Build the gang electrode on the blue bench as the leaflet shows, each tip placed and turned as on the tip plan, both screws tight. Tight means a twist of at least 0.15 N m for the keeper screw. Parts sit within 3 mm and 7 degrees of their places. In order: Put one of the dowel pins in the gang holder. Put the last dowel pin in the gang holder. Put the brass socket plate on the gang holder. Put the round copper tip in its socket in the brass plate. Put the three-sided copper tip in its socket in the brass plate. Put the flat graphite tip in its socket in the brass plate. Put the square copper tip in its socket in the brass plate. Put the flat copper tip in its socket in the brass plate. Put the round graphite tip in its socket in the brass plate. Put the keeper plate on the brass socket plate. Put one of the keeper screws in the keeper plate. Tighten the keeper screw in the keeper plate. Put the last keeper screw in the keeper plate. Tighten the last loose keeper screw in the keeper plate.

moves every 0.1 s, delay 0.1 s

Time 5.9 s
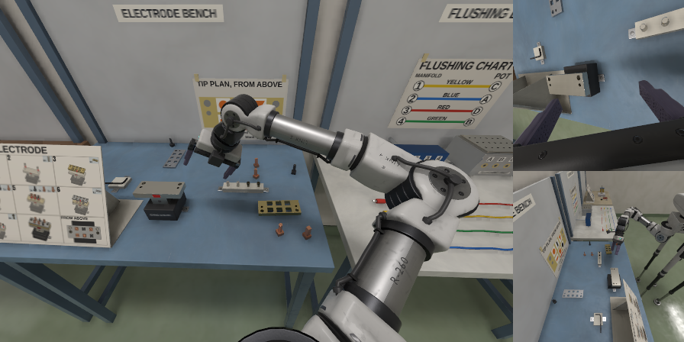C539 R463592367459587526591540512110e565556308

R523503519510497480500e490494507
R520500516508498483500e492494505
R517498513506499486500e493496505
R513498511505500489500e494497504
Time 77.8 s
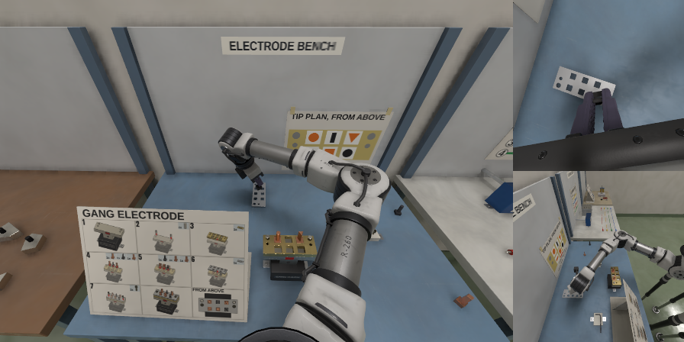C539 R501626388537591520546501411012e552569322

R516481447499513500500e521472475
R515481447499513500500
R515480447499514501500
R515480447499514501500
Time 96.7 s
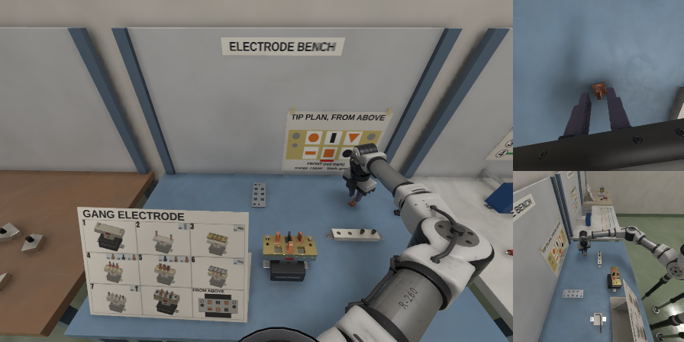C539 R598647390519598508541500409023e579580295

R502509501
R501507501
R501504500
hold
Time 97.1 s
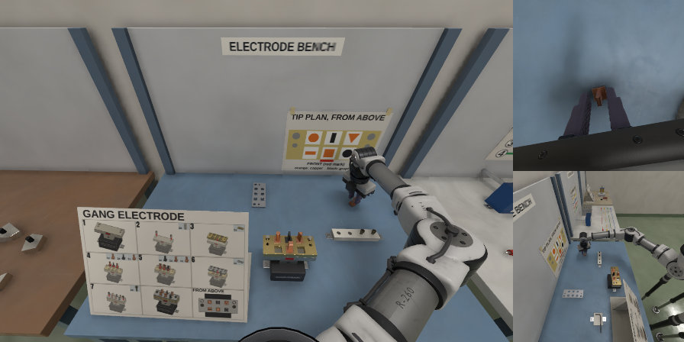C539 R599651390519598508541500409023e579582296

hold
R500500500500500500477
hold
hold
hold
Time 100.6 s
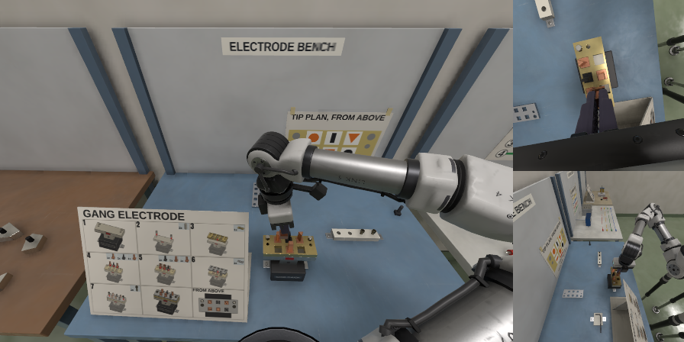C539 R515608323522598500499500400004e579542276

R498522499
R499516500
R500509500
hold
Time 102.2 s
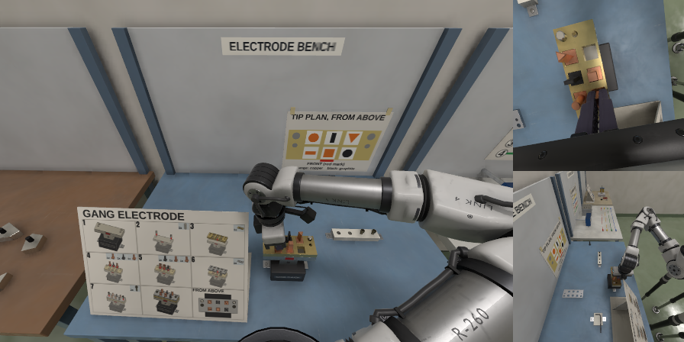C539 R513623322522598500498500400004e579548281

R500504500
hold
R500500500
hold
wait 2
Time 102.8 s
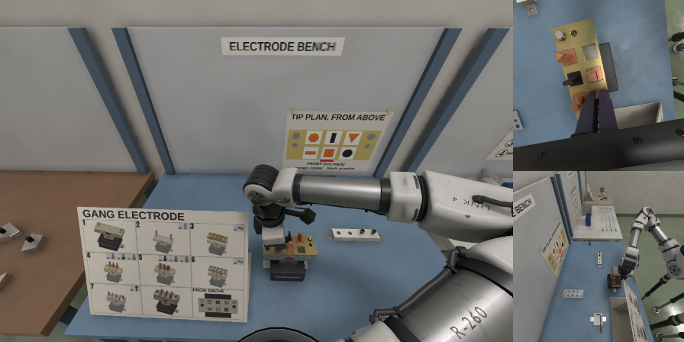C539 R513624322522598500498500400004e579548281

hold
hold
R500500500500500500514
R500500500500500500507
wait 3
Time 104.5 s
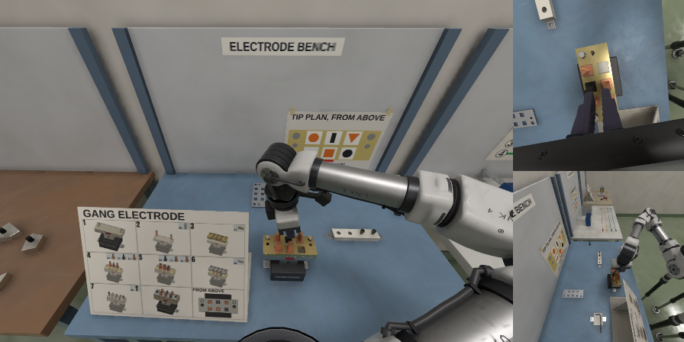C539 R522613326522598501503500400015e583550275

R550511521500493499500
R550511521500492498500
R549511521500492498503
R549511521501493498500
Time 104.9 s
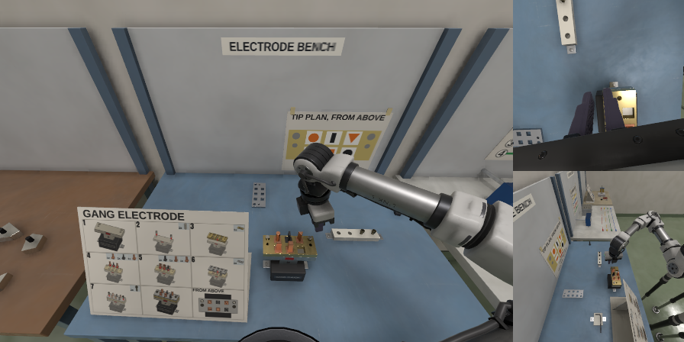C539 R546618336524597503515499401015e588558263

R549511521501493498504
R550510521501492498500
R550511521501492498506
R549511522501492498500
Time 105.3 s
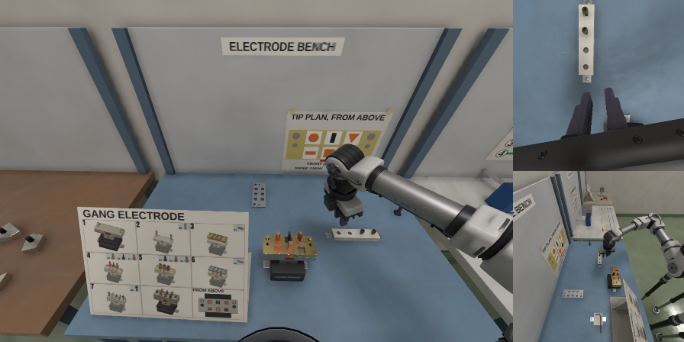C539 R567622345525597506526500403021e590562259

R549511522501493498500
R549510521501493498500
R549511521501492498503
R548511522501492498500
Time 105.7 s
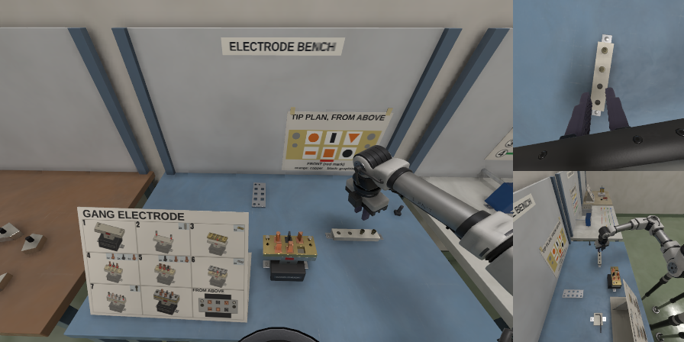C539 R587627354526596510536500407024e591567259

R548511522501492498500
R549510522501493498500
R549510522501493498503
R548510522501492499500
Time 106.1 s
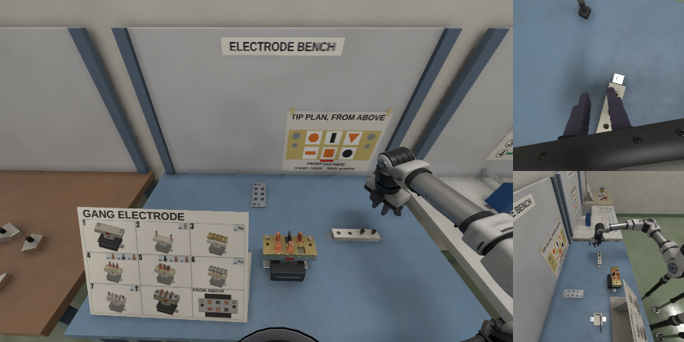C539 R608631363526596513545500411027e591571264

R548511522501492499500
R549511522501492498500
R547512521501493498503
R540514519501494498500
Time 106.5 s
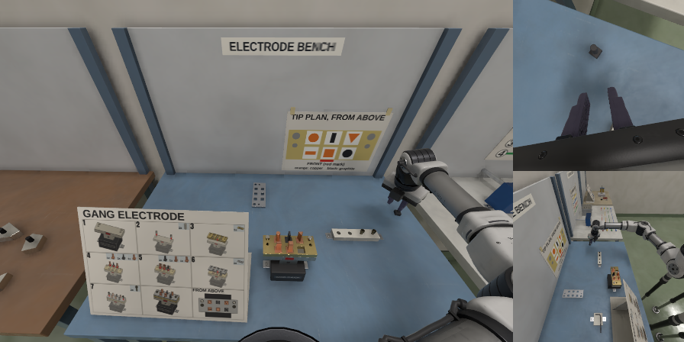C539 R628636371525595516555500416030e589577274

R531517516501495498500
R519517511
R509515506
R503508503
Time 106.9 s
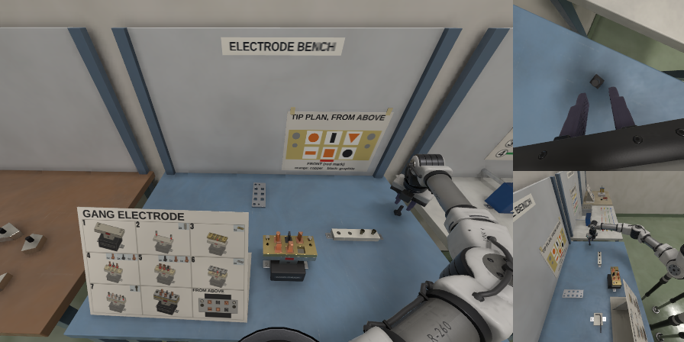C539 R637642375526595518559500419030e586581281

hold
hold
R502502504501507500500
R504504506501512500500
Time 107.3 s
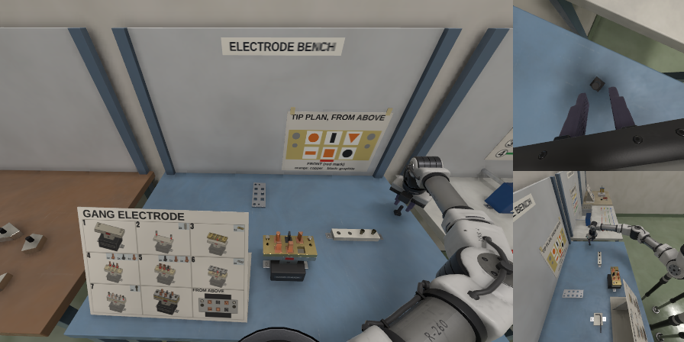C539 R638643376526595518558500418030e586582282

R504507506500510500500
R504509503
R504510502
R504510501
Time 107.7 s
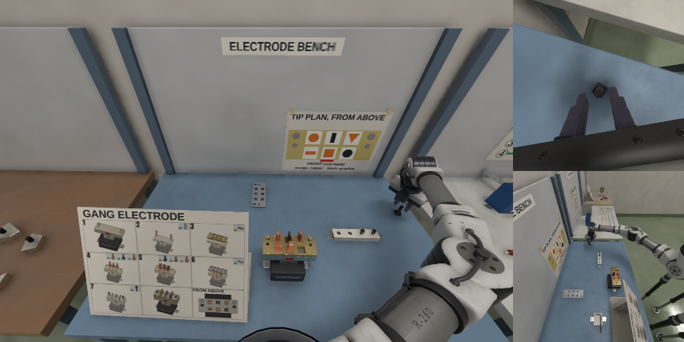C539 R640647378528595515548500412030e583584288

R503509502
R502508502
R501505501
hold
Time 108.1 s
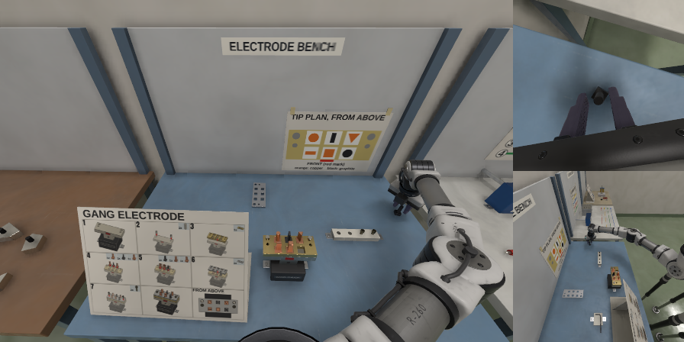C539 R641650379528595515548500412030e582586290

hold
R500500500500501500470
hold
R500500500500500500500
hold
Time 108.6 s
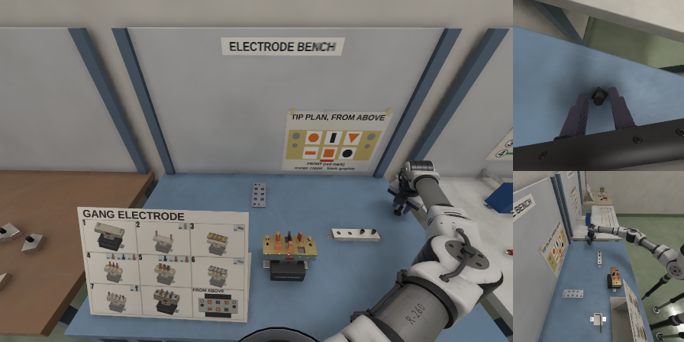C539 R640650379528595515547500412030e582586290

hold
hold
hold
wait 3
R499490499
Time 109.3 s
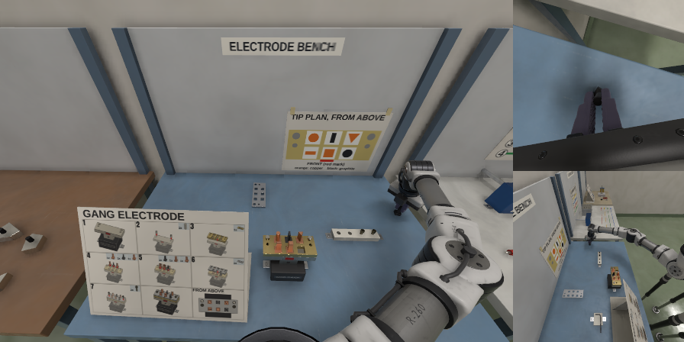C539 R641650379528595515548500412010e582586290

R496481498500498500500
R486476493500493500500
R474478488500487500500
R465480483500484500500
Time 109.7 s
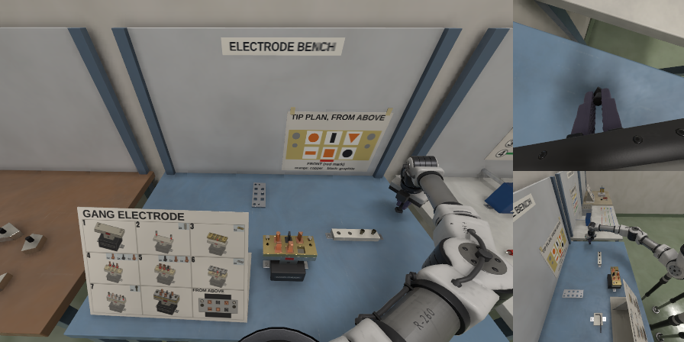C539 R638644377528595517551500414010e585582285

R461483482500482501500e514492458
R460484481499481501500
R460484481499481501500
R460484481500481501500
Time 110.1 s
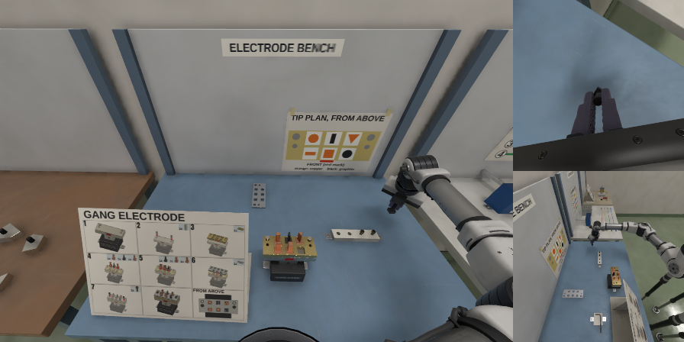C539 R620636369523594523574499432010e591578264

R460484481500481501500
R460484481500481501500
R459484482499481501500
R459484481499481501500
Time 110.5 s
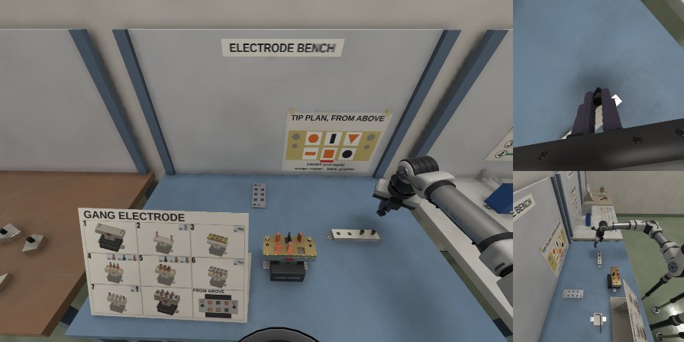C539 R604629361515594529589499455010e593574252

R460484481500481501500
R460484481500481501500
R459483481500481501500
R459484481500481500500
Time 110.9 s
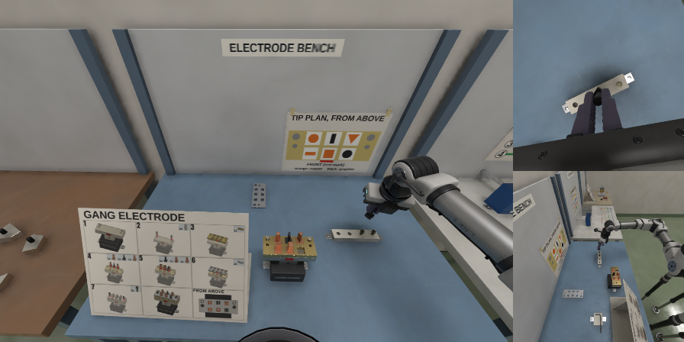C539 R589624354508595531597499477010e592572245

R460484480500481500500
R459483480499481501500
R459483480499481501500
R459484480500481501500
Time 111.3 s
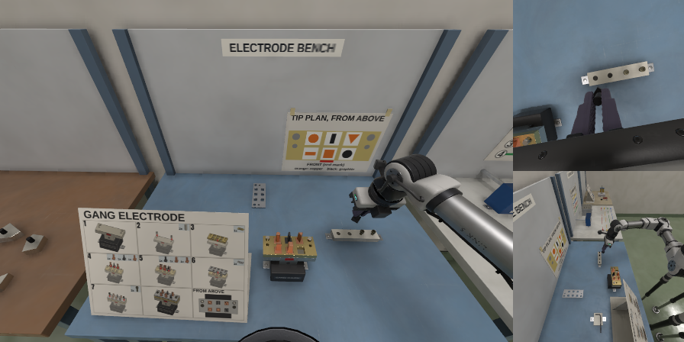C539 R570616344498595532600499508010e592570237

R460484480500481501500
R460483480500481501500
R459483480500481500500e499500498
R459483480499481500500e500501502
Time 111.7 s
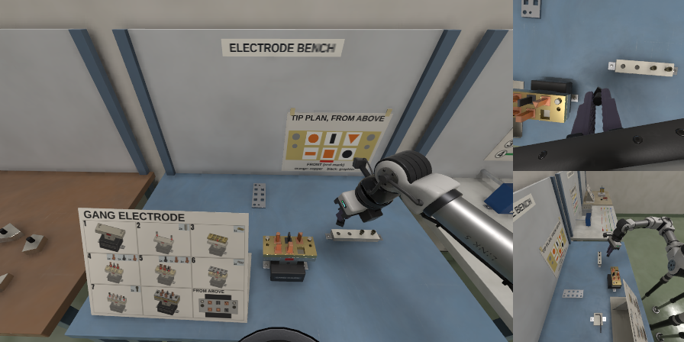C539 R555610336491595531595499531010e591569234

R459485480499481501500e500500504
R460490480500481501500
R462498481500482501500
R469511485500486500500
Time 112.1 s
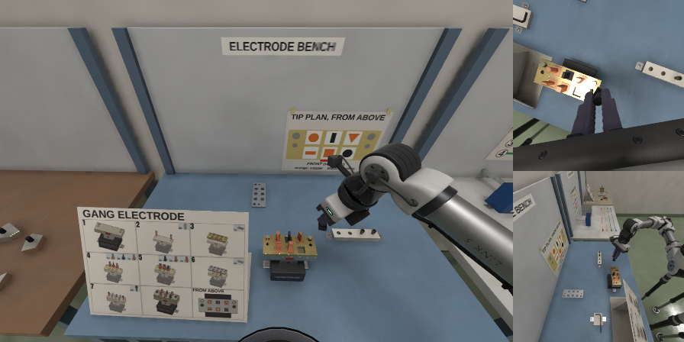C539 R538603328483595527583499555010e591568234

R479523490500490500500
R488529494500494501500
R494528497
R498522499
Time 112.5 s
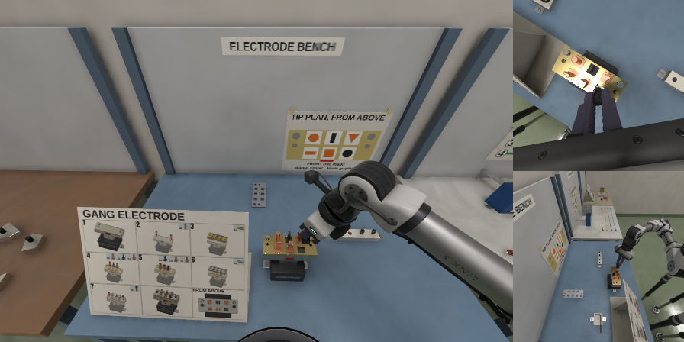C539 R528613323478595524573500568010e592575235

R500516500
R501509500
hold
hold
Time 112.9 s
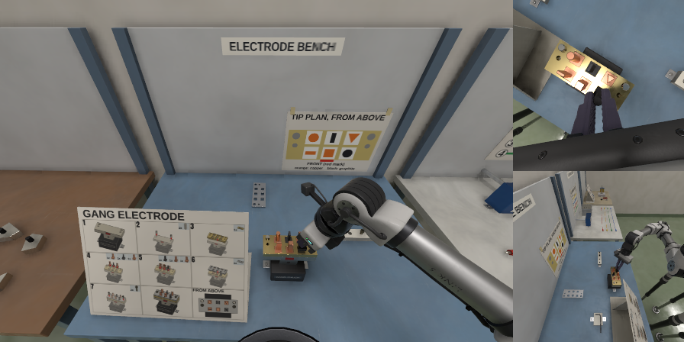C539 R528619323478595524573500568010e592577235

hold
R499501500
R499503500499499500500
R499505500
R500506500
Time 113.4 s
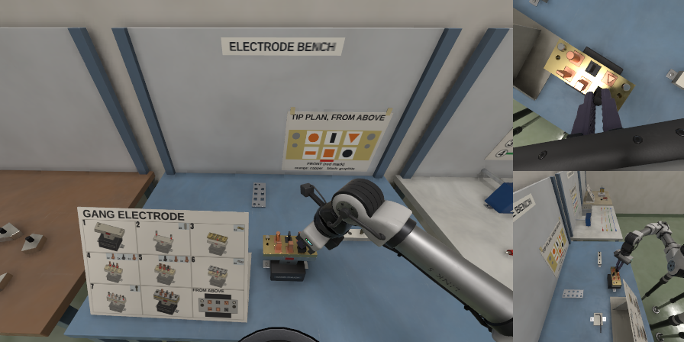C539 R528620323478595523573500569010e592577235

R500506500
R500505500
R500505500
R500506500
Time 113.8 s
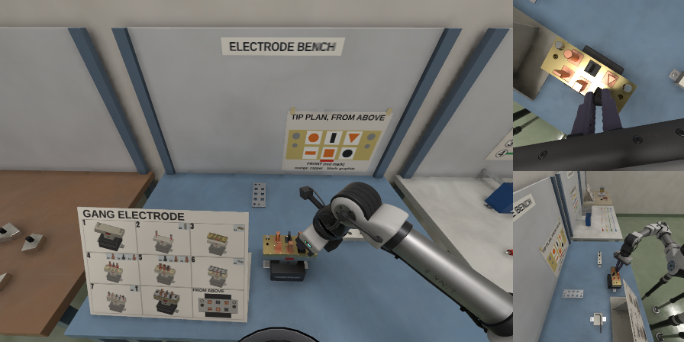C539 R528622323478595523573500569010e592579235

R500506500
R500505500
R500504500
hold
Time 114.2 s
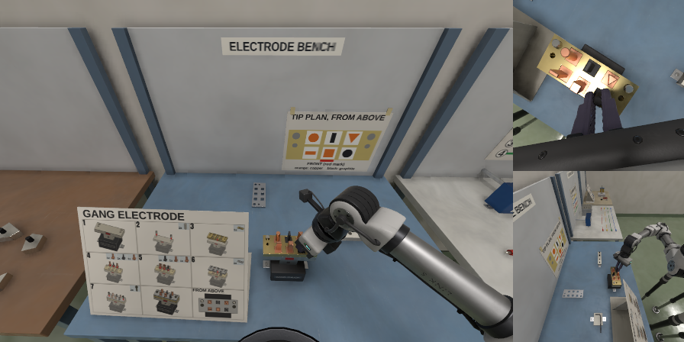C539 R528624323478595523573500569010e592579235

hold
R500500500
hold
hold
hold
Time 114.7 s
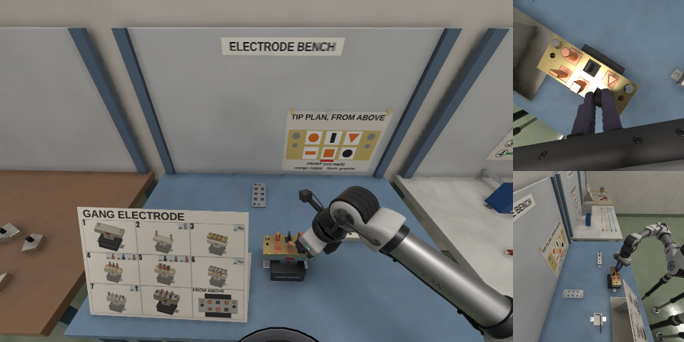C539 R528624323478595523573500569010e592579235

R500500500500500500514
R500500500500500500508
hold
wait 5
R500492500
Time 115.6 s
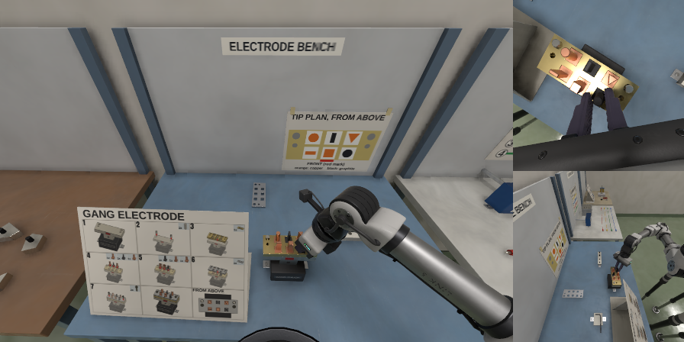C539 R528624323478595523573500569018e592579235

R500482500
R499471503500501500500
R498467508500502500508
R493478522498506499500
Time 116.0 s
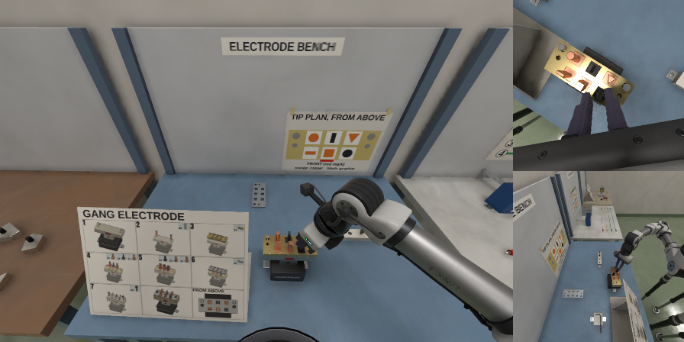C539 R528615323478595523573500568018e592573237

R488496535497510497515
R486511544496512497500
R485519545496512497523
R485522544496512497500
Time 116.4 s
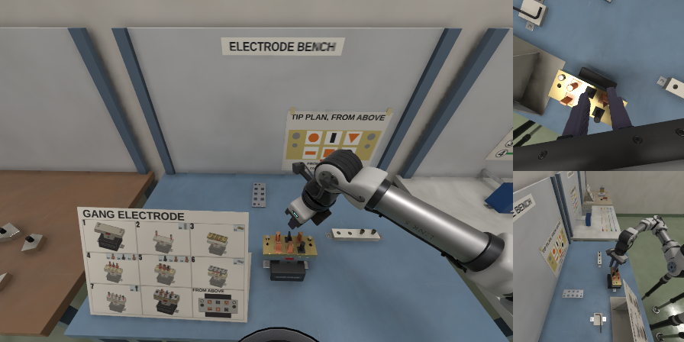C539 R524613336484596522581500559033e591566254

R485523544496513497507
R485523544496513497500
R486523545496513498507
R486523545496513498500
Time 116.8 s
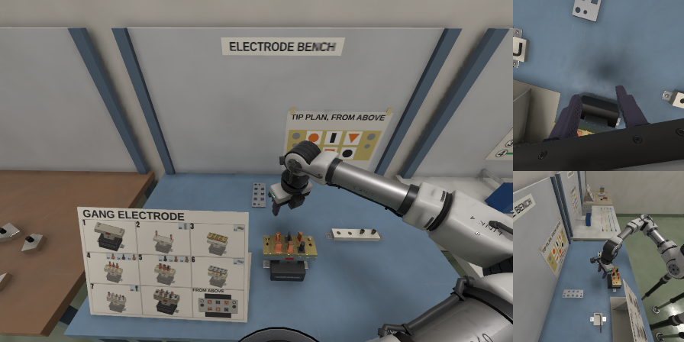C539 R517624357492598517591500541055e583562284

R485523544495512498508
R485523544495512498500
R485524544496513498507
R485524544496513498500
